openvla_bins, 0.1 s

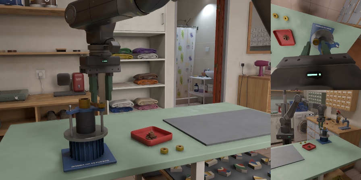R -100 21 673, 0 99 15, -78 10 -62, 38. Camera 318, -1 -99 -16

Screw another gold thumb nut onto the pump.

138 123 129 128 132 128 87
